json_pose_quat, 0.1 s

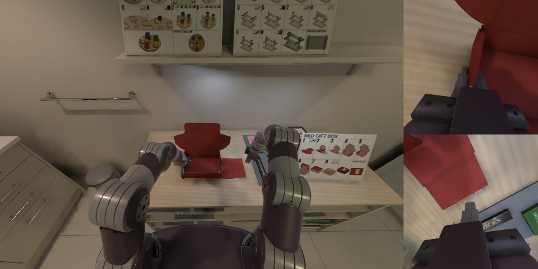R 538 -305 68, 5 9 -99, 93 -37 2, 0. L 547 112 25, 44 -1 -90, -2 -100 0, 18. Base. Camera 25 -2 801, 72 0 -69, -1 -100 0
{"right": {"position": [0.538, -0.305, 0.068], "rotation": [0.023, -0.825, -0.562, -0.048], "gripper": 0.000}, "left": {"position": [0.547, 0.112, 0.025], "rotation": [0.002, 0.974, -0.009, 0.227], "gripper": 0.018}, "base": [0.000, 0.000, 0.000]}

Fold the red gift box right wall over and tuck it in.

{"right": {"position": [0.544, -0.314, 0.050], "rotation": [0.026, -0.903, -0.426, -0.050]}, "left": {"position": [0.548, 0.113, 0.018], "rotation": [0.001, 0.972, -0.009, 0.235]}}
